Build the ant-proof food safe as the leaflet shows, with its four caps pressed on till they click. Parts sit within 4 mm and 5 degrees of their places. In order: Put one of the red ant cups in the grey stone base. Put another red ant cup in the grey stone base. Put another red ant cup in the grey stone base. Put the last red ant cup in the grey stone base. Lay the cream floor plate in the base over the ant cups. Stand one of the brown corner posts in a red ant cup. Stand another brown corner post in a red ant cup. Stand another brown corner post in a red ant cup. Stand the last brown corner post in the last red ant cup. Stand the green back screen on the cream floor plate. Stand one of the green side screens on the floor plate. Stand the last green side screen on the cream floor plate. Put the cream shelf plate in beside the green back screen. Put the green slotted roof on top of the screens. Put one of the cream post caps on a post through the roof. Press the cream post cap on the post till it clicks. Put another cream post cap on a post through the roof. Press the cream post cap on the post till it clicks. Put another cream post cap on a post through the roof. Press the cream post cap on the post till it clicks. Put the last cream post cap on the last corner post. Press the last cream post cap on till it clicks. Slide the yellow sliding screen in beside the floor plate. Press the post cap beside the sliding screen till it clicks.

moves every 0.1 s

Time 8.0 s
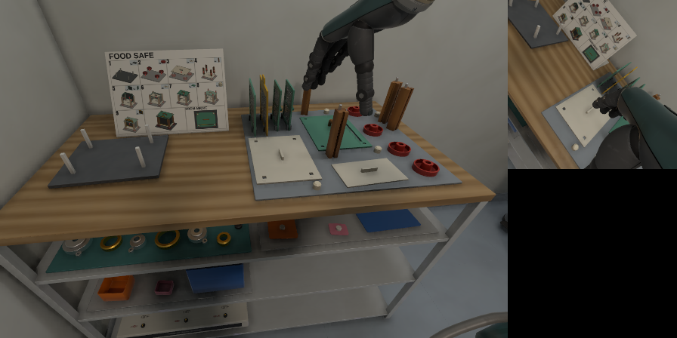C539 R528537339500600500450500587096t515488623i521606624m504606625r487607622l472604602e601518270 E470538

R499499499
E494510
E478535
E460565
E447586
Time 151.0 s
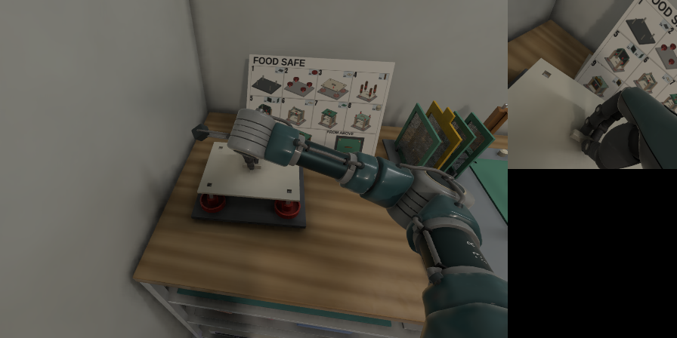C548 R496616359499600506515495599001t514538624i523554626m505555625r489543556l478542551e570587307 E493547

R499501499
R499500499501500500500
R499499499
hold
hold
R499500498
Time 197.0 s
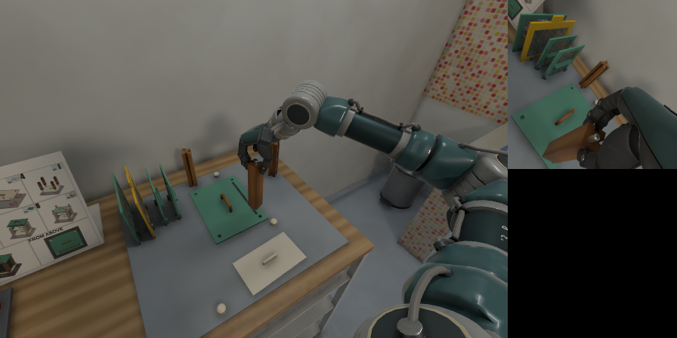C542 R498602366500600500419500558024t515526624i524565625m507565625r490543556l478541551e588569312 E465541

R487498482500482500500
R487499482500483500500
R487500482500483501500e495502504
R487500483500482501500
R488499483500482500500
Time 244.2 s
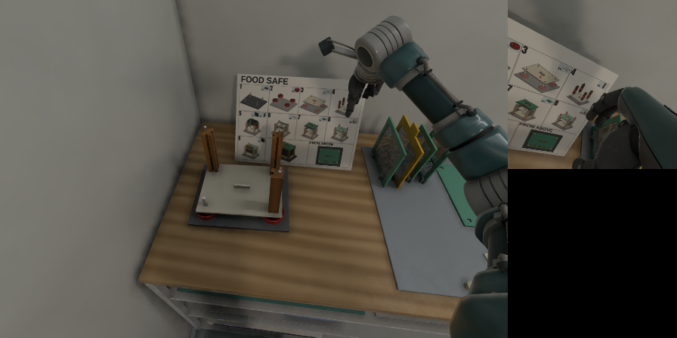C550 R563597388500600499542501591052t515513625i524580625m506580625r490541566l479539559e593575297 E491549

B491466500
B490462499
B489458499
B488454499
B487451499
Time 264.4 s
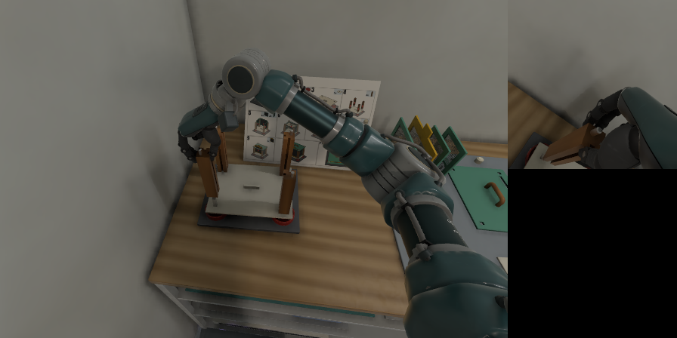C550 R468602344500600499400500509018t515531624i523563625m506564625r490543556l478542551e560584313 E492549

R499508498
R500506498
hold
hold
R499499499
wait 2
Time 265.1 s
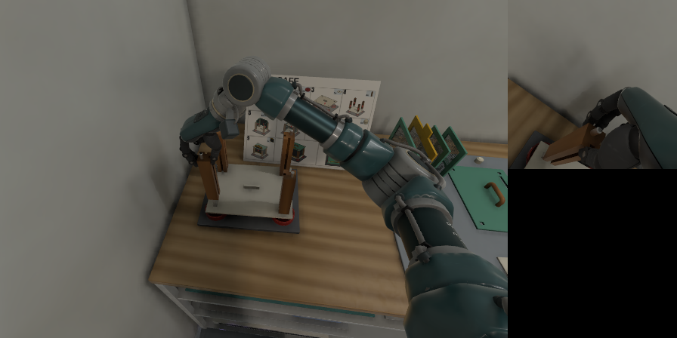C550 R468605344500600500400500509018t515531624i523563625m506564625r490543556l478542551e561586312 E492549

R499500499
R498501498499500501500
R498502498
R498502498t504528489i497484494m500487495
R499502498500501500500
R499503498
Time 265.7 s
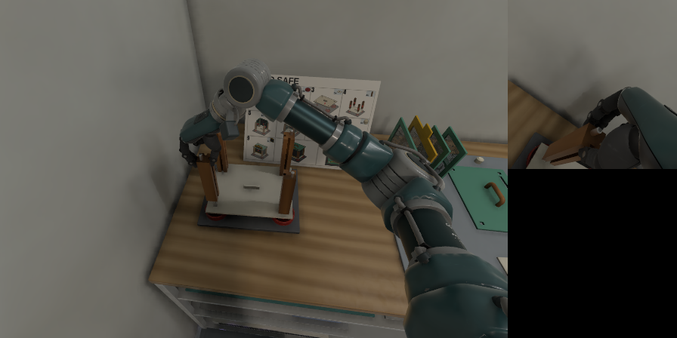C550 R468606344499600499400499510018t515530624i522563625m506563625r490543556l478542551e561587312 E492549

R499503498
R499503498
R499504498
R499504498
hold
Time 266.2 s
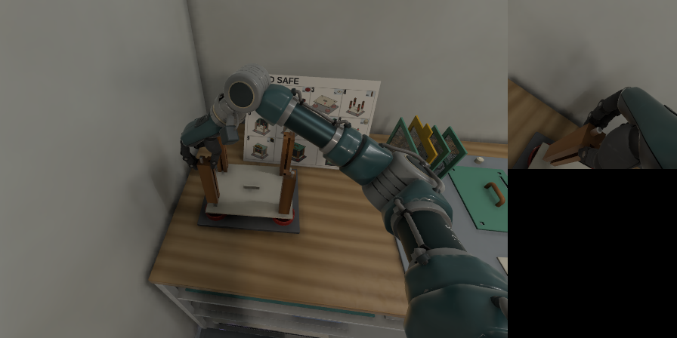C550 R468608344499600499401499510018t515530624i522563625m506563625r490543556l478542551e561588311 E492549

R499500498
hold
hold
R499500499499499500500
R500500499
R500500499
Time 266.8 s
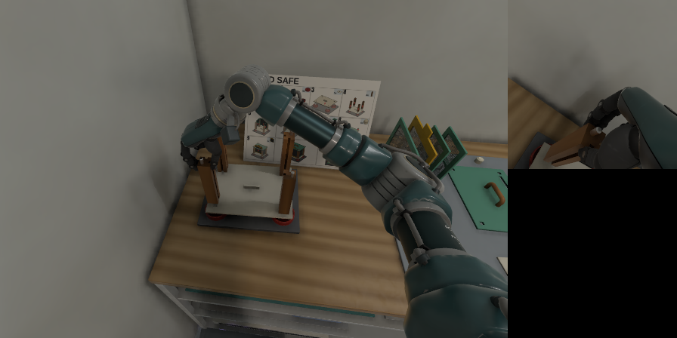C550 R468609344499600498400499509018t515530624i522563625m506563625r490543556l478542551e561588311 E492549

R500500499500499501500
R499501500
R499501500500499500500
R499501499499499500500
R500501498
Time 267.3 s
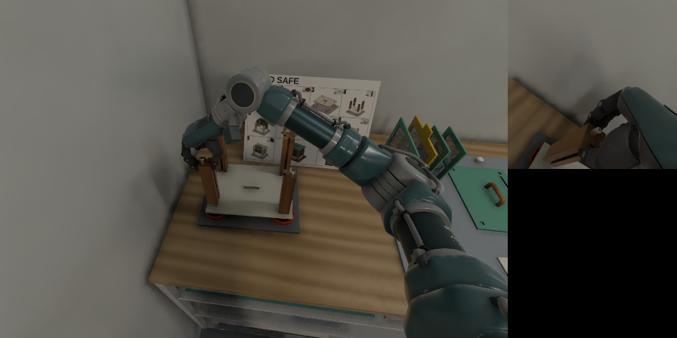C550 R468609344498600497400498507018t515530624i522563625m506563625r490543556l478542551e561588311 E492549

R500503498500499500500
R499505498
R498507498
R499508499
R500508499
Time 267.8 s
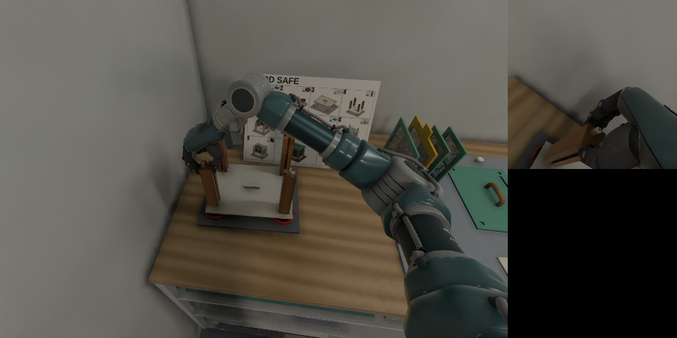C550 R468612344498600497400498507018t515530624i522563625m506563625r490543556l478542551e561590310 E492549

R500508498t502528489i499484494
R499507498
R499505498
R499503499
hold
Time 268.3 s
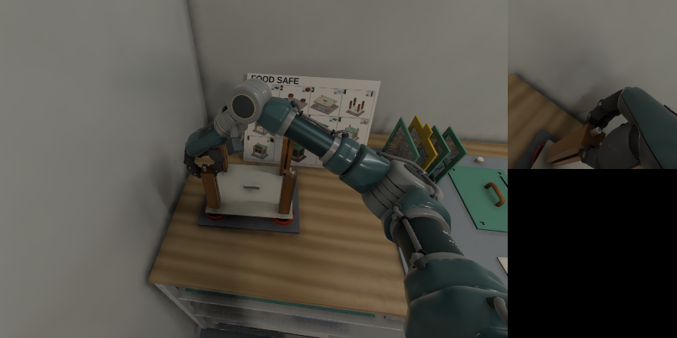C550 R468616344498600497400498507018t514530624i523563625m506563625r490543556l478542551e562592309 E492549

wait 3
R499500499500501500500
hold
hold
R499500498
R499501499499501500500
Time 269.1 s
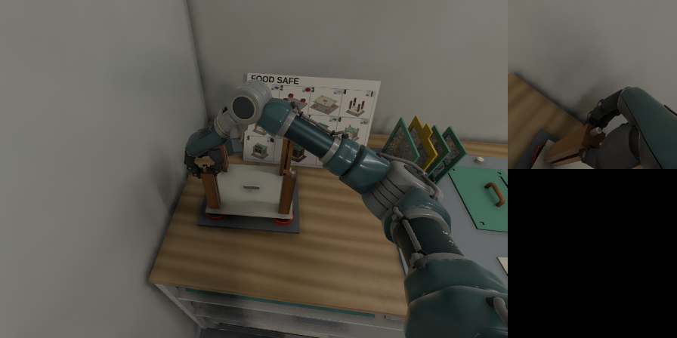C550 R468616344498600497400498508018t514530624i523563625m506563625r490543556l478542551e562592309 E492549

hold
hold
R498500498500501499500
hold
hold
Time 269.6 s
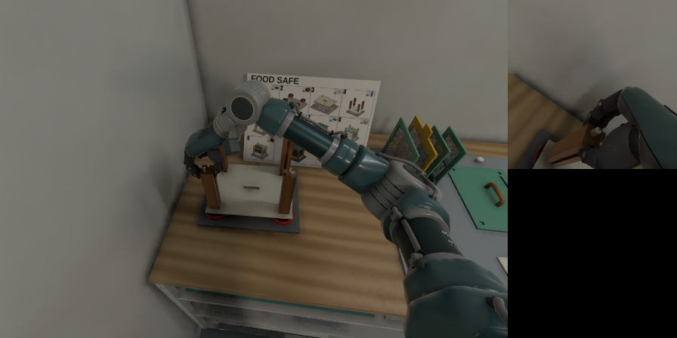C550 R468616344499600497400499509018t514530624i523563625m506563625r490543556l478542551e562592309 E492549

R499501499500501500500
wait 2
Rt503521493i499488496m500490496
Rt501507498i500496499m500497499
Rt500499500i500501500m500501500
Rt500499500i499502500
Rt500499500i499502500m500502500
Rt500498500i500502500m500502500
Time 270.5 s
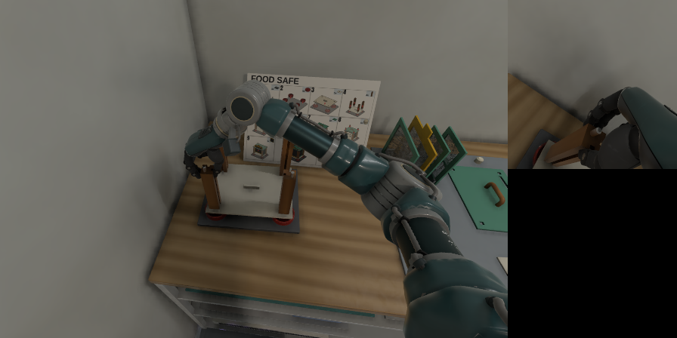C550 R468616344499600497401499510021t514529624i523565625m507565625r490543556l478542551e562592309 E492549

Rt500494500i500505500m500506500r500499501l500499501
Rt501487500i501511500m500510500r500498504l500498504
Rt501481500i501513500m500513500r500499503l500499503
Rt501481500r500499507l501498504
Rt501484500l501499504
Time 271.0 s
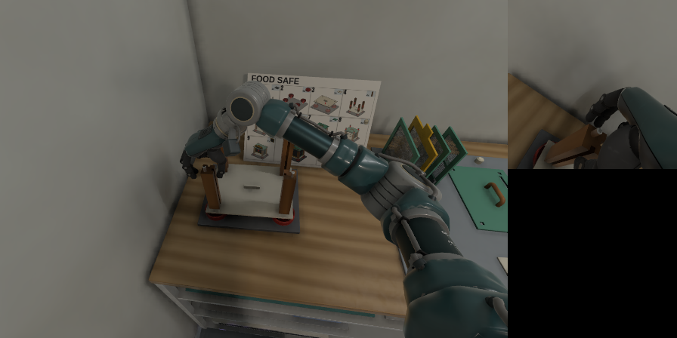C550 R468617344499600496401499510052t515512624i524579625m507579625r490541561l478540555e562592309 E492549

Rt500499500l501499504
Rt500505500r500500502
Rt500507501
Rr500500501
Rt500502500l500500501
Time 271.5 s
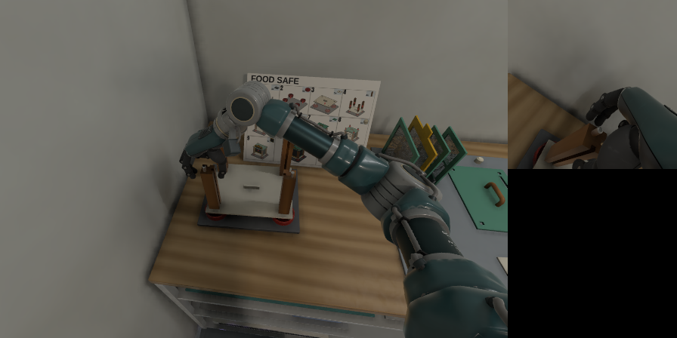C550 R468617344499600496401499510053t515513625i524580625m507581625r490540566l479539559e562592309 E492549

hold
R499499498
R499494498e501493501
R499486499e501485501
R499478499e500479501
R499474498e499477501
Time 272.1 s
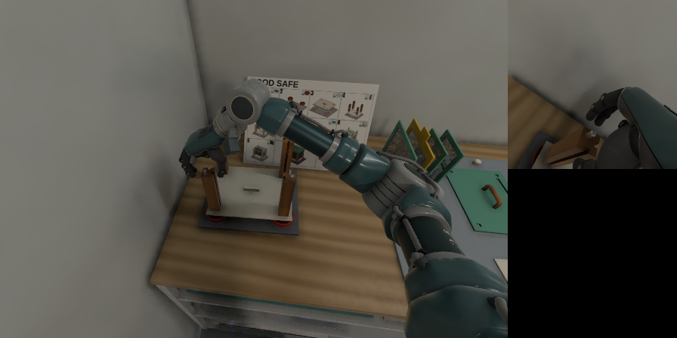C550 R468616344499600496401499510052t515513624i524580625m507581625r490540566l479539560e562591309 E492549

R499475498e499477501
R499477499e499478500
R499482499e500480499
R499490499e500486499
hold
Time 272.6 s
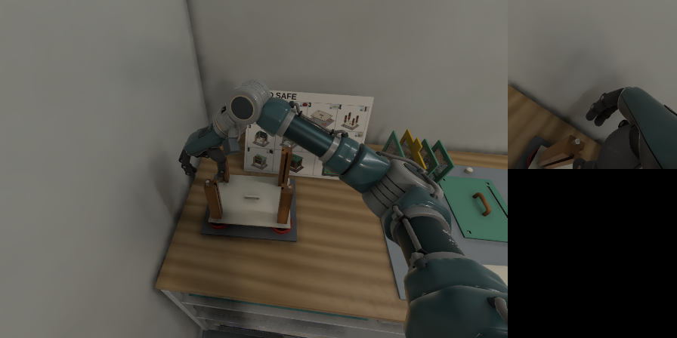C550 R468616344498600497401499510052t515513624i524580625m507581625r490540566l479539560e562591309 E492549

hold
hold
hold
R504494498
R509489498t500501500
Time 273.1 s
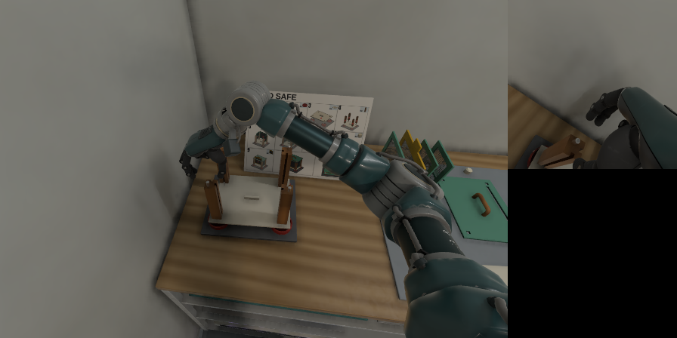C550 R468616344499600496401499510052t515513624i524580625m507581625r490540566l479539560e563591309 E492549

R518486500m500499500
R527487503500501500500t500503500i500498500m500497500
R536491510500502500500t500507500i500497500l500501499
R541496516500502499500t500502500i500498500l500501500
R544499518501503499500t500503500i500498500m500498500
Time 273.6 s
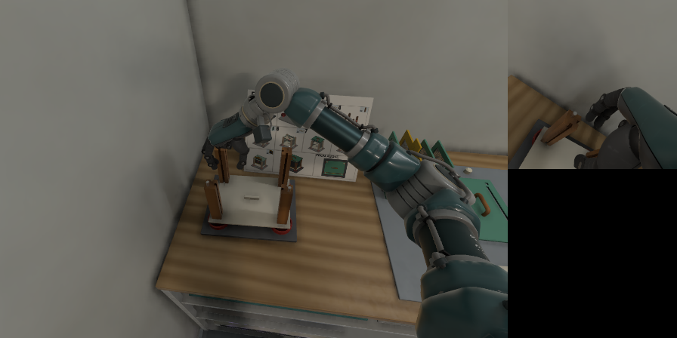C550 R483611348499600497401499512044t515518624i524578625m507578625r490540566l479539559e573588306 E492549

R545500517501503499500t500511498i499493499m499493498r500500498l500500498
R547500517500503500500t500502500i500496500m500496500r500499500l500499500
R548500518500503500500t500507499i500496499m500496499r500500499l500500499
R549499519501503499500t500498501i501500501m500500501r500500501l500500501
R548499519501503499500t500501500i500499500m500499500
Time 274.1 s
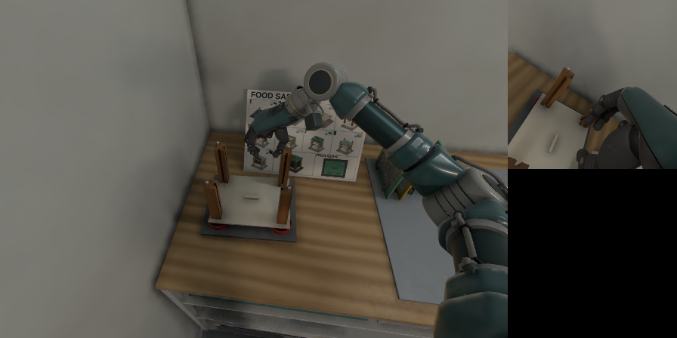C550 R505611356498600498401499517033t515524623i523572625m506572624r490540565l479539559e585586299 E492549

R547498519500503499500t501510498i499494499m500494499r500500499l500500499
R547499519500503499500t500503500i500496500m500496500r500500501l500500501e514490492
R547499518501503499500i500497501m500497501
R548499517501503500500t500500501i500500501m500500501r500500501l501500500
R547500516501503500500t501512497i499494498m500494498r500500497l501500498
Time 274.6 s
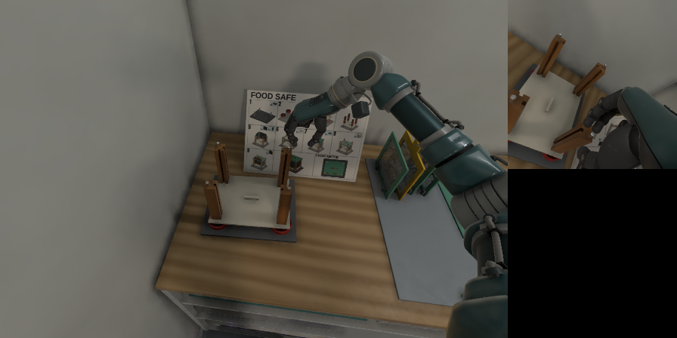C550 R532611367499600499403499523025t516528624i523568626m506568625r490540566l479539560e592583295 E492549

R546500517501503499500t499502501i500495500m500496500r500500499l501500500
R545500517501503499500t499500500i500498500m500499500
R545498516t500505498i500496499m500497499r500501499l500500499
R540497515500502499500t500500501i501498500m500497500r500500501l500500501
R534497513500502499500t500503500i500498500m500498500r500500501l499500500
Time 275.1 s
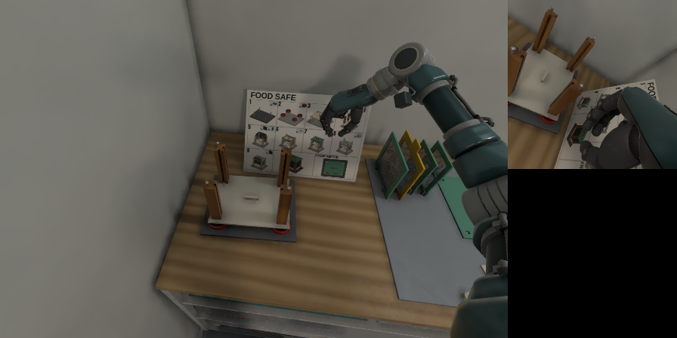C550 R554611376499600499404499526012t516535622i523562624m506563624r490541564l479539558e593579295 E492549

R526498511501502499500t499495502i500502501m500501501l500500501
R521499508501502499500t500500501i499500500m500500501
R515499505t501508498i500496499m500496499r500500498l500500499
R510499503t500501500i501499500m500499500r500500501l500500501
R504500501t500505499i500499500m500498500r500500501l501500500
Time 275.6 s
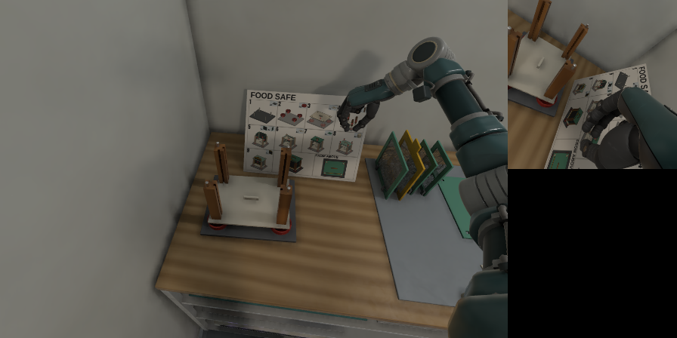C550 R566611381500600500404500529007t516538623i523560624m506560624r490540565l479539559e591577297 E492549

Rt501511496i499496498m499495498r500500498l500501498
R499499498t500499500i500501500m499500500r499500500l501500500
Rt499493502i501501501m500501501r500500501l500500501
Rt499490503i501502502
hold
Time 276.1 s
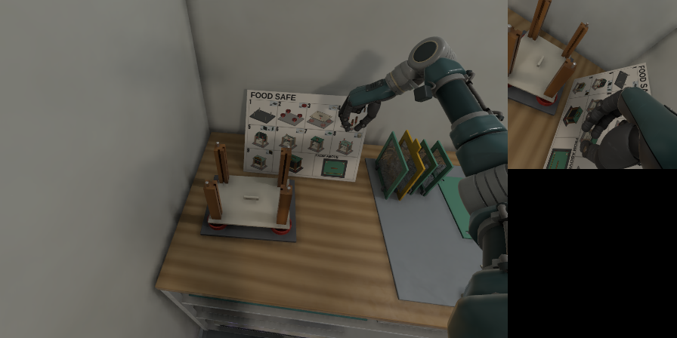C550 R567611381500600500404500529010t515535624i524561625m506560625r490540566l479539560e591577297 E492549

B499498501
B498494502
B496488504
B493481507
B490474509
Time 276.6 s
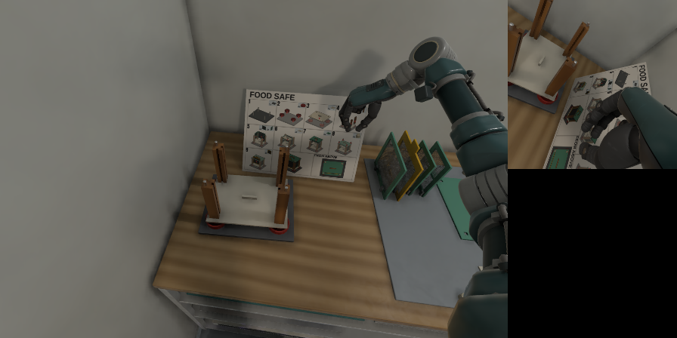C550 R568611381500600500404500529011t515534624i524560626m506560625r490540566l479539560e592577297 E492549

B488467511
B487462513
B486458515
B485455516
B483453517
